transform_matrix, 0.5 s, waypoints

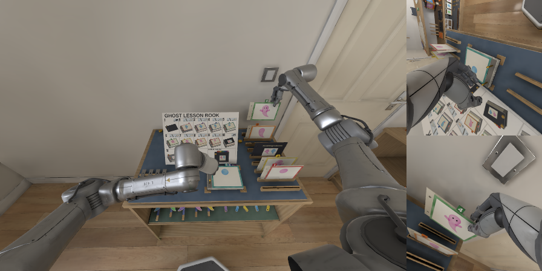R 780 -596 1060, 0 0 -100, 98 -19 0, 0, tips 17 42 134, 25 58 136, 6 58 135, -11 56 131. L 515 -101 934, 70 4 -71, 34 86 39, 37, tips 14 -24 134, 26 -77 135, 7 -77 136, -11 -43 71. Base. Head -12 41. Camera 139 -20 1466, 73 -15 -67, -20 -98 0
right matrix: 0.188 0.982 0.000 0.780 0.982 -0.188 -0.003 -0.596 -0.003 0.001 -1.000 1.060; gripper: 0.000; thumb: 0.017 0.042 0.134; index: 0.025 0.058 0.136; middle: 0.006 0.058 0.135; ring: -0.011 0.056 0.131
left matrix: -0.627 0.340 0.701 0.515 0.515 0.856 0.045 -0.101 -0.585 0.389 -0.712 0.934; gripper: 0.037; thumb: 0.014 -0.024 0.134; index: 0.026 -0.077 0.135; middle: 0.007 -0.077 0.136; ring: -0.011 -0.043 0.071
base: 0.000 0.000 0.000
head: -0.205 0.724

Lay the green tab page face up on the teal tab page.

right matrix: 0.182 0.983 0.000 0.753 0.983 -0.182 0.000 -0.584 0.000 0.000 -1.000 1.100; gripper: 0.001; thumb: 0.018 0.067 0.124; index: 0.022 0.043 0.130; middle: 0.006 0.052 0.132; ring: -0.011 0.052 0.130
left matrix: -0.350 0.325 0.878 0.515 0.665 0.747 -0.011 -0.091 -0.659 0.581 -0.478 0.946; middle: 0.007 -0.077 0.135
base: 0.001 -0.001 0.001
